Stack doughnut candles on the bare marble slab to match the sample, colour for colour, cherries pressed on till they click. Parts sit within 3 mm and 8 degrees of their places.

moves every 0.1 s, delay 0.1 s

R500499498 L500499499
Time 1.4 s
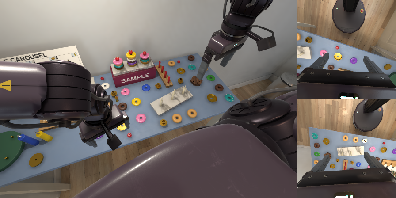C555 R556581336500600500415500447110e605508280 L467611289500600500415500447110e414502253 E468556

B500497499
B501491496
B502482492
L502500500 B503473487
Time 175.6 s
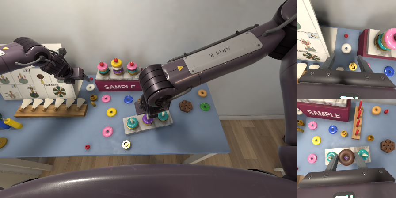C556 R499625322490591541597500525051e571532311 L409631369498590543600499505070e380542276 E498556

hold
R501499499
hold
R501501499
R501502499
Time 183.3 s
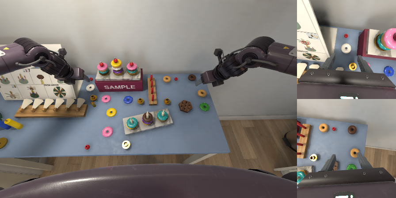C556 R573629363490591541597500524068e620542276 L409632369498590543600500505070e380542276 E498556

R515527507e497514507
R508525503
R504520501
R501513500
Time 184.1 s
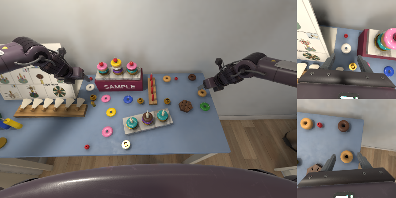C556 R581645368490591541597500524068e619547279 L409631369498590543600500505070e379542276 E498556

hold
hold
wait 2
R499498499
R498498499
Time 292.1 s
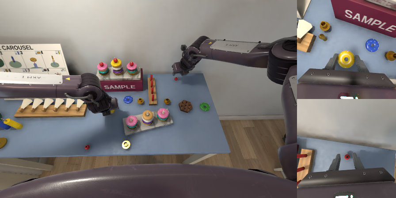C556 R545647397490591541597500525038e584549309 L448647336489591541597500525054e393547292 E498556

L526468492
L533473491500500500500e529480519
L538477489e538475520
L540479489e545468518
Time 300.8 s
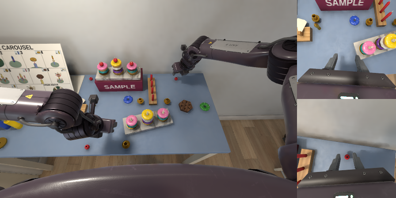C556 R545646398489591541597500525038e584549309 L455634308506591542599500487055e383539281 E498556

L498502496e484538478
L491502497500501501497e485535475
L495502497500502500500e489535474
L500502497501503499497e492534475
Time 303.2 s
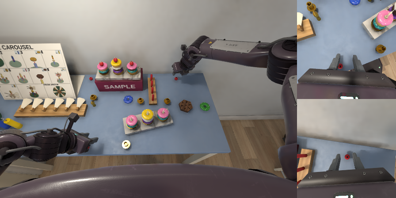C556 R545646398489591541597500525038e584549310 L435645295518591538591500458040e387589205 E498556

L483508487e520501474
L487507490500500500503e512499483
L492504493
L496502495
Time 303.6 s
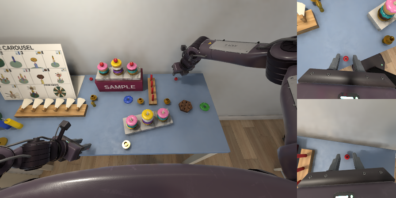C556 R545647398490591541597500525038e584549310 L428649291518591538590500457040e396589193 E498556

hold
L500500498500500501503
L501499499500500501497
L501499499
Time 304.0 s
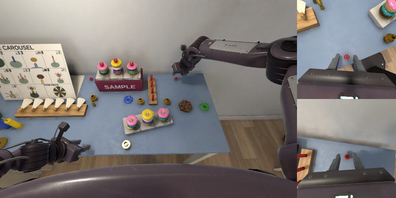C556 R545647398490591541597500525038e584549310 L427649290518591537590500457043e397589191 E498556

hold
hold
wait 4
L501500499501500500503
L502500499
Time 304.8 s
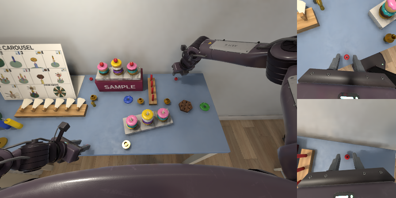C556 R545647398490591541597500525038e584549310 L427649290518591537590500457040e397588191 E498556

hold
L501499499500500500497
hold
hold
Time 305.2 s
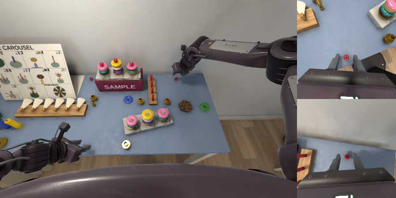C556 R545647398490591541597500525038e584549310 L428649290518591538590501457043e397589191 E498556

hold
hold
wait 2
R501500499
R501502498
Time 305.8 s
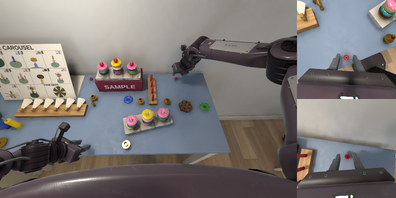C556 R545647398490591541597500525038e584549310 L428649290518591538590501457040e397589191 E498556

R501505498 L500499499500500500503
R501507498
R501510499
R501512498
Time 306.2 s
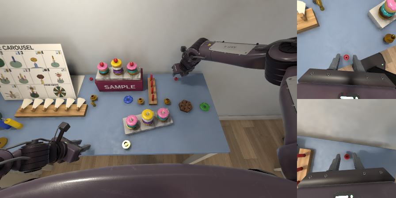C556 R545649398490591541597500525038e584551310 L428649290518591538590500457040e397589191 E498556

R501512498 L501500499500500500497
R501511499
R501511498
R501508498
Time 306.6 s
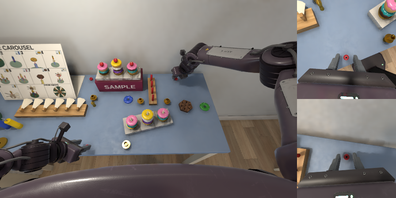C556 R545655397490591541597500525038e582554310 L428649290518591538590500457043e397589191 E498556

R501505499 L500499499500500500497
R500503499
R500501498
hold
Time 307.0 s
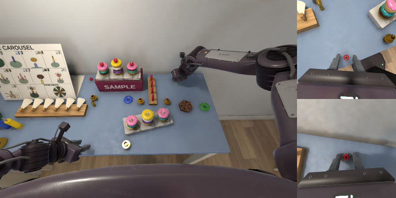C556 R546658397490591541597500525038e582556310 L428649290518591538590500457039e397589191 E498556

hold
hold
R501499499500500500492
hold
hold
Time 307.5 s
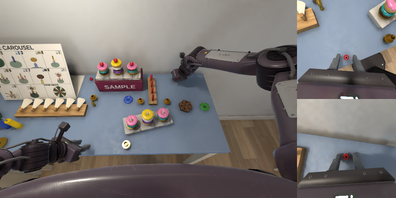C556 R546658397490591541597500525038e582556310 L428649290518591538590500457039e397589191 E498556

R500499499
R500499499500500500492
hold
R500499499500500500492
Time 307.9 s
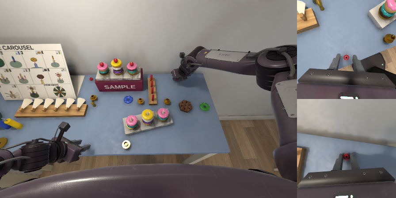C556 R546658397490591541597500525022e582556310 L428649290518591538590500457039e397589191 E498556

hold
hold
hold
R501497499500500500492
R501494498
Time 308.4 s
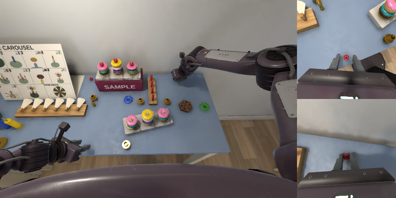C556 R545658397490591541597500525020e582556310 L428649290518591538590500457039e397589191 E498556

R501488497
R501483496
R500477493
R498474489
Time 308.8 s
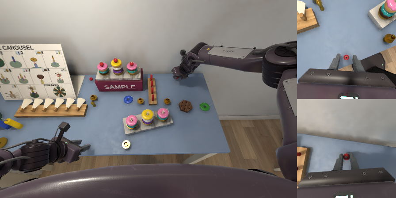C556 R546652396490591541597500525020e584553310 L428649290518591538590500457039e397589191 E498556

R497472483
R494471477
R490475470
R486482465e513485491
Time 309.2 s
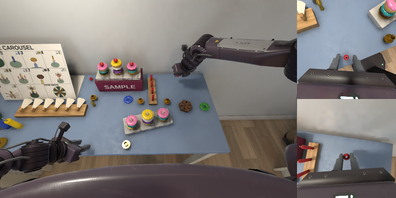C556 R543640388490590541597500525020e591545306 L428649290518591538590500457039e397589191 E498556

R484487462
R484489460 L500500499
R484489460
R483488460
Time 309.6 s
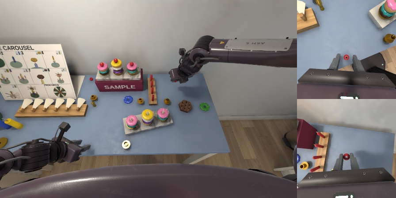C556 R536634371490591541597500525020e597540302 L428649290518591538590500457039e397589191 E498556

R483488460
R483489460e500492498
R483490460500501501500e498491499
R483492459
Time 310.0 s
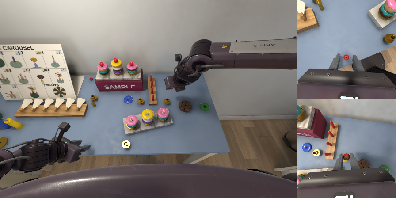C556 R528629354490590541597500525020e599537300 L428649290518591538590500457039e397589191 E498556

R484495460
R486499462
R488503466
R490506472
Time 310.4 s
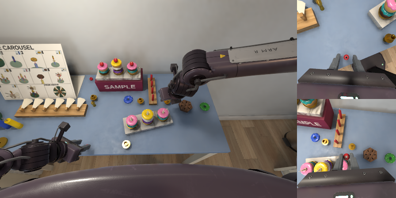C556 R521627338489590541597501524020e597535301 L428649290518591538590500457039e397589192 E498556

R492507477
R495506482
R497504488
R498502492e494498503
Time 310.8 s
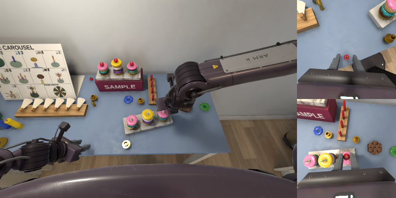C556 R518630329489590541597501524020e593536304 L428649290518591538590500457039e397589192 E498556

R500501495
hold
hold
hold
hold
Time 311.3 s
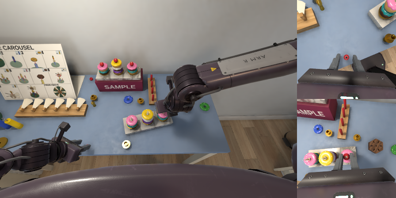C556 R518631327489591541597501524020e592536305 L428649290518591538590500457039e397589192 E498556

hold
hold
R501500500
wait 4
R501501498
R501503498
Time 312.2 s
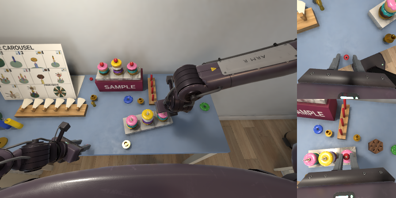C556 R518631328489591541597501524020e592536305 L428649290518591538590500457039e397589192 E498556

R501504498
R501505498
R501505498
R501503499
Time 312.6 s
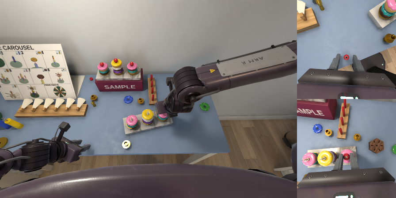C556 R518633327489590541597501524020e592537305 L428649290518591538590500457039e397589192 E498556

R500501499
hold
R501500499
hold
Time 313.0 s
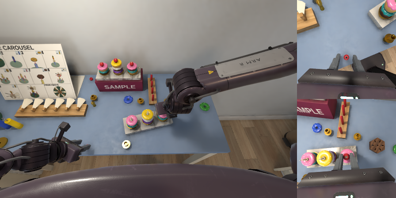C556 R518634327489591541597501524020e591538305 L428649290518591538590500457039e397589191 E498556

hold
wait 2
R501500499
R501501500
R501502500
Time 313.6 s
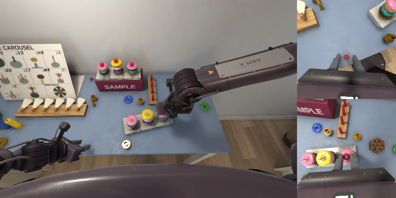C556 R518634327489591541597500524020e592538305 L428649290518591538590500457039e397589192 E498556

R501502499
R500502499
R500503499
R500504499
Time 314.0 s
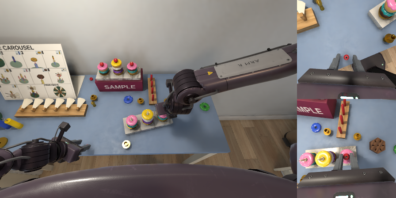C556 R518636327489590541597501524020e591539305 L428649290518591538590500457039e397589192 E498556

R501503499
R501503499500500500500
R501503499
R501502499
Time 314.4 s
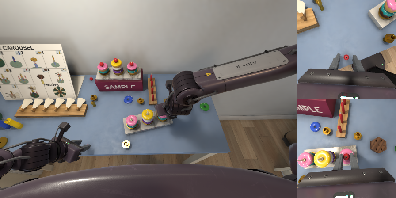C556 R518637327489591541597500524020e591540306 L428649290518591538590500457039e397589192 E498556

R501502499
R501502499
R501502499
hold
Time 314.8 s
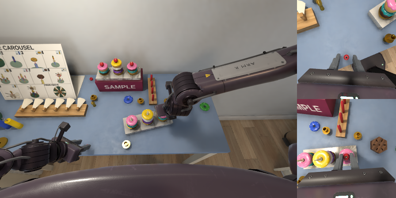C556 R518638327490591541597500524020e591540306 L428649290518591538590500457039e397589192 E498556

R500501499
R500501499
R501501499
hold
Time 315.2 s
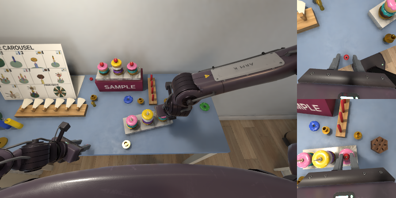C556 R518639327490591541597500524020e591541306 L428649290518591538590500457039e397589192 E498556

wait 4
R501500499
hold
R500501498
hold
R501501499
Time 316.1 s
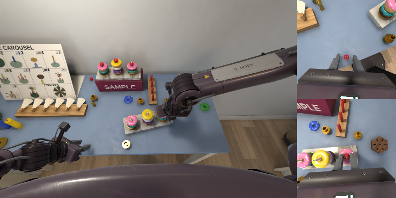C556 R518640327490590541597500524020e591541306 L428649290518591538590500457039e397589192 E498556

R500501499
hold
R500502499
hold
R500503499
hold
R500504499
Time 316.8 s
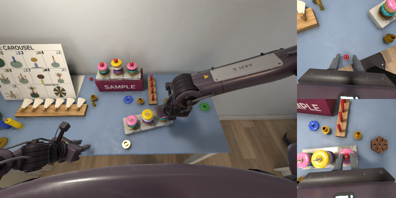C556 R518640327490590541597500524020e591541306 L428649290518591538590500457039e397589192 E498556

R500505499
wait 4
R500504499
R500503499
R500502500
R500501500
hold
R500500500
hold
hold
hold
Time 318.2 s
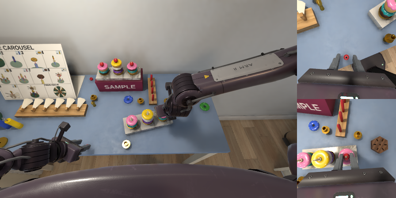C556 R518640327490591541597500524020e591541306 L428649290518591538590500457039e397589192 E498556

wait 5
R500499500
hold
hold
R500498499
hold
hold
hold
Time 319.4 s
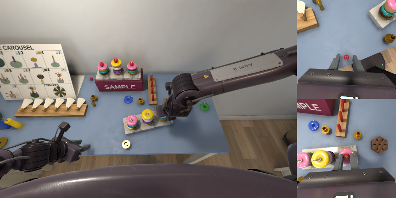C556 R518640327490591541597500524020e591541306 L428649290518591538590500457039e397589191 E498556

hold
hold
hold
hold
R501499499500500500500
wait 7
R501499499500500500518
hold
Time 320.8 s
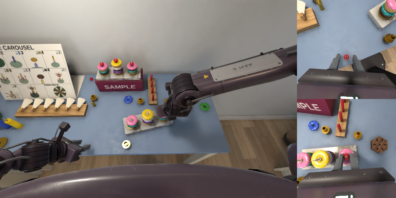C556 R518640327490591541597500524020e590541306 L428649290518591538590500457039e397589192 E498556

hold
hold
hold
hold
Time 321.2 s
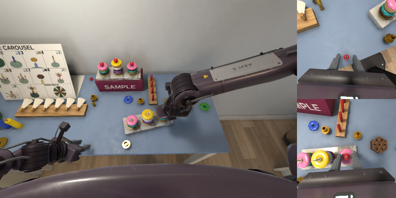C556 R518640327490591541597499524038e590541306 L428649290518591538590500457039e397589191 E498556

hold
R500497499500500501500
R500493498
R501487497
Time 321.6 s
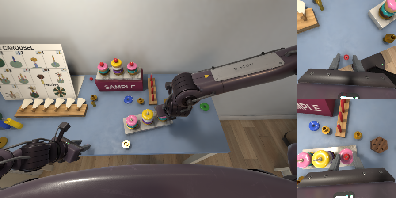C556 R518639327490591541597500524038e591541306 L428649290518591538590500457039e397589191 E498556

R502483497
R505477498
R511475499
R521477502
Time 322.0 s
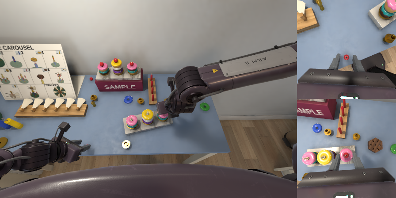C556 R519630326489591541597500524038e593537304 L428649290518591538590500457039e397589191 E498556

R532483505
R540491508
R543497510500500500540e540506462
R544500512500499500540e536508460
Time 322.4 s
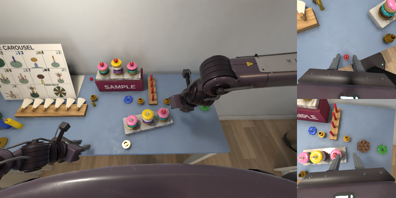C556 R534624329490591541597500524038e607535293 L428649290518591538590500457039e397589192 E498556

R542500512500499500540
R541499511500500500540
R538498510500500500540
R534498509500500500540
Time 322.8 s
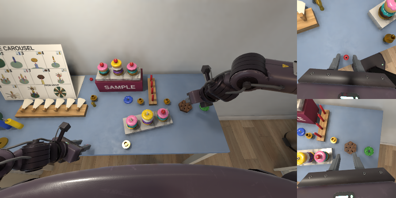C556 R552625335489591541597501525038e621541275 L427650290518591538590500457039e397589192 E498556

R529499508500500500540
R523499506500500500540
R517499504500500500540
R511498502500500499540
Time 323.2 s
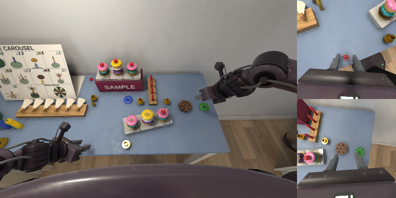C556 R564625338488591540597501525058e626545264 L427650290518591538590500457039e397589192 E498556

R506498501500500499540
R503499500501500500532
hold
hold
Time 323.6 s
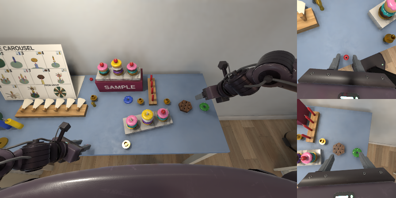C556 R566624339489591541597501525084e627546261 L427650290518591538590500457039e397589192 E498556

hold
hold
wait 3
R499499499
hold
